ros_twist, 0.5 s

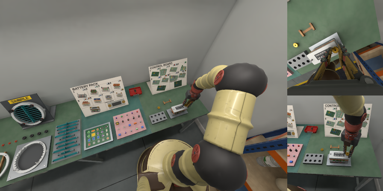R 480 -212 122, 0 0 -100, -16 -99 0, 23. Base. Camera 47 185 938, 56 -3 -83, -5 -100 0

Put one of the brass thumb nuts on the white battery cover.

twist: {linear: {x: -0.002, y: -0.001, z: 0.000}, angular: {x: 0.00, y: 0.00, z: -0.01}}
gripper: {position: 0.035}
cmd_vel: {linear: {x: 0.000, y: 0.000}, angular: {z: 0.000}}
